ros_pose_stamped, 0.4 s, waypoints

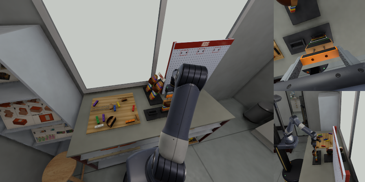R 522 -276 254, 0 0 -100, 1 -100 0, 91. Base. Head -12 43. Camera 23 136 843, 72 -15 -68, -20 -98 0
pose: {position: {x: 0.5215, y: -0.2760, z: 0.2537}, orientation: {x: 1.000, y: 0.004, z: -0.002, w: 0.001}}
gripper: {position: 0.0910}
base: {forward: 0.0000, left: 0.0000, turn_left: 0.000}
head: {pan: -0.205, tilt: 0.749}

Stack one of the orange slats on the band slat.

pose: {position: {x: 0.5214, y: -0.2767, z: 0.2171}, orientation: {x: 1.000, y: 0.003, z: -0.002, w: 0.001}}
gripper: {position: 0.0802}
